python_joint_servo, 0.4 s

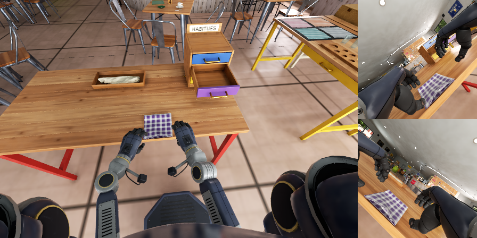R joints 21 -32 -36 113 13 -10 -32, 420 -26 103, 63 19 -75, 72 22 66, 40, tips 15 19 125, 21 75 126, 4 74 125, -12 75 122, -28 77 109. L joints 24 -33 -10 117 67 -35 -79, 405 131 90, 59 -21 -78, -73 26 -63, 35, tips 15 -22 124, 21 -72 125, 4 -72 125, -13 -73 121, -28 -74 110. Torso joints 589. Base. Head -6 54. Camera 103 -7 661, 58 -6 -81, -10 -100 0
right.servo_j([0.369, -0.554, -0.628, 1.970, 0.234, -0.167, -0.565])
right.gripper.move(0.040)
right.move_thumb(0.015, 0.019, 0.125)
right.move_index(0.021, 0.075, 0.126)
right.move_middle(0.004, 0.074, 0.125)
right.move_ring(-0.012, 0.075, 0.122)
right.move_little(-0.028, 0.077, 0.109)
left.servo_j([0.422, -0.576, -0.182, 2.044, 1.175, -0.613, -1.380])
left.gripper.move(0.035)
left.move_thumb(0.015, -0.022, 0.124)
left.move_index(0.021, -0.072, 0.125)
left.move_middle(0.004, -0.072, 0.125)
left.move_ring(-0.013, -0.073, 0.121)
left.move_little(-0.028, -0.074, 0.110)
torso.move(0.589)
base.move(0.000, 0.000, 0.000)
head.move(-0.098, 0.949)

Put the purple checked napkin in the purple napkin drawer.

right.servo_j([0.356, -0.568, -0.682, 1.936, 0.210, -0.163, -0.571])
right.move_thumb(0.015, 0.020, 0.125)
right.move_index(0.021, 0.075, 0.125)
right.move_little(-0.028, 0.076, 0.109)
left.move_ring(-0.013, -0.072, 0.121)
